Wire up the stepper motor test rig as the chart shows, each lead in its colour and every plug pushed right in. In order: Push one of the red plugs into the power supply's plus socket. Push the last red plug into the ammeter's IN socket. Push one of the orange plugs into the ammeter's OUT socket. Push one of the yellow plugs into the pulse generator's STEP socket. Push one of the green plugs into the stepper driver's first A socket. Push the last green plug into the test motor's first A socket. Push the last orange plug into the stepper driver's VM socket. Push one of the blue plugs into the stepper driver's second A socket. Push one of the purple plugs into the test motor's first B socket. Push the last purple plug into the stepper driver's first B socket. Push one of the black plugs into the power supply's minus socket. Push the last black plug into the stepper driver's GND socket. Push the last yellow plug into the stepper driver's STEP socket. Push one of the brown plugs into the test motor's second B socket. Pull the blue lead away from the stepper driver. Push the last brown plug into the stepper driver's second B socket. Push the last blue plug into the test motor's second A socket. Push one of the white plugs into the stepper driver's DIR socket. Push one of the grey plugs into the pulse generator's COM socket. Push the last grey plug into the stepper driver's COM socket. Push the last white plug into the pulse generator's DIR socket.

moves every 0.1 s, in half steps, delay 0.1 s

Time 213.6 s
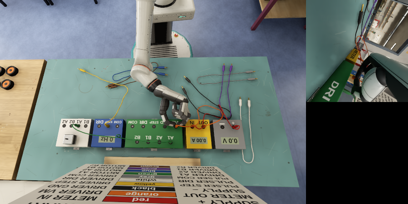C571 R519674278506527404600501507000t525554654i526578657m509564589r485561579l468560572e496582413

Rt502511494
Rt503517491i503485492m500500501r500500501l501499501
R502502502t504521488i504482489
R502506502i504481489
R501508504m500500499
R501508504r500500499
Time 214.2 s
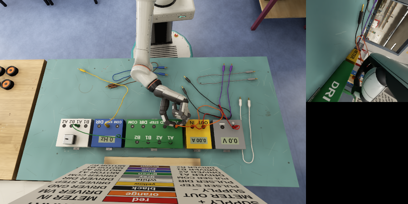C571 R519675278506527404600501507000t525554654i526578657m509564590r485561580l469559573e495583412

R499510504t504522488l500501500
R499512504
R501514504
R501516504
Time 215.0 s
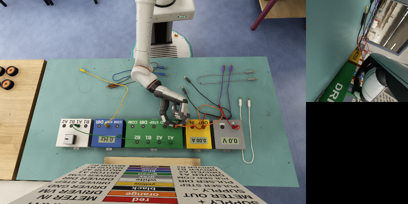C571 R519677278506526404600501507000t524555654i526578657m509564589r486561579l468560572e495584411

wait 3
Rt504517490i503484491l501500500
R502508502t503513493i502488494r500501499
R504506503t503510495i502491496
R502504502t503508496i501493497
R502502500t503507496i501495497
R500500500t503506497i501496498
R500498500t502505497
R500496500i501497499
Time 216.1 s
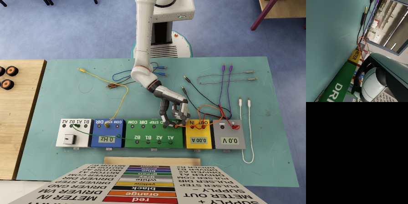C571 R519677278506527404600501507000t525554654i526578657m509564589r486562579l469560572e495584412

R500496500t501504498i500497499m500500501r500499500
Rr500499501l501499501
Rm500500502
Rr500500502l501499502
Rt500503499i500498500r500500501
R500500500t500501500i500499500m500500499r500500499l500501500
R498502500t500499500i500501500l500501499
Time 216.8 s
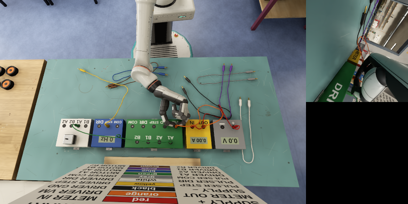C571 R519677278506527404600501507000t525554655i526578657m509564591r486561581l469559574e495584412

Rt500498500
Ri500502500
R499498506t500497500i499503500
R500494514t500497500i499504500
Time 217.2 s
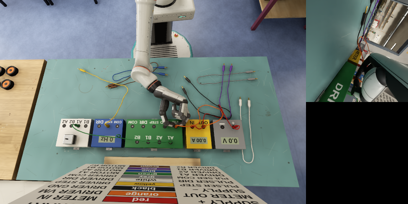C571 R519677278506527404600501507000t525552655i526580657m510564590r486561580l469559573e495584412

R498490522t500498500i499504500m500499502r500499502l500499501
R497486528i500502500m500499508r500498506l500499502
R498480534m499499508l501496505
R498476538m499500509r500496506l501497508
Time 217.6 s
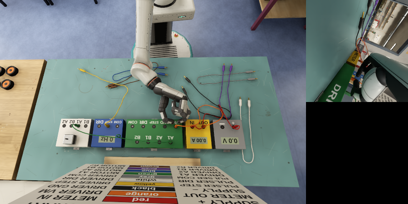C571 R519675283506527404600501507003t525549655i525584657m509562595r486559584l468558574e495579415

R498472538m500500508r500497505
R496472536m500499505r500498504l501500505
R497474528m500500503r500500503
R497478520m500500502r500501502l501500503
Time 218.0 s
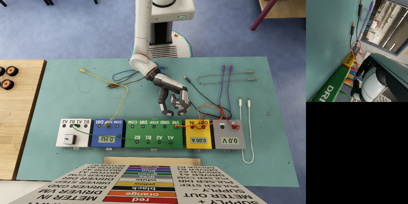C571 R518669291506527404600501507003t525549655i526584657m509561603r486556590l470555583e496572422

R498486512r500501502
Rr500501502
hold
hold
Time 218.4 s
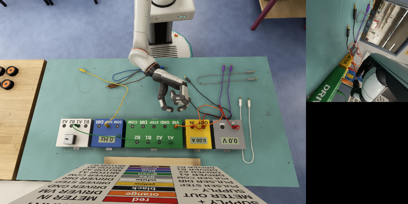C571 R518667293506527404600501507003t525549655i526584657m509562605r486557593l470555585e496571423

R498490510500500502500t499499500i499501500
R497482518497498506500
R496476522496494513500i500501500
R496478522496490522500t500499500
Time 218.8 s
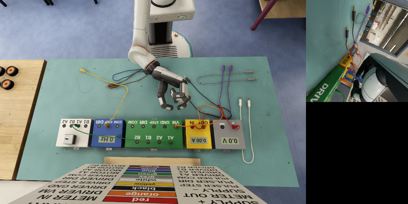C571 R518664296507525404599506509004t524548655i525585657m509562605r486557593l470555585e496568426

R494476525496488526500
R491478527495486530500
R491478527495486532500
R492482523495486532500
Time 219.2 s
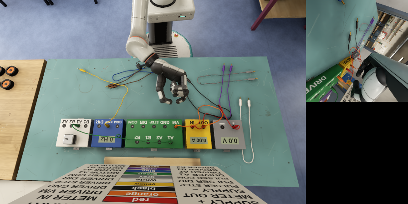C571 R516660301511523403594529518005t524548654i525585657m509562605r486557593l470555585e497563434

R492484523495486532500
R492486521495486530500
R492486521495486532500
R493486519495488532500
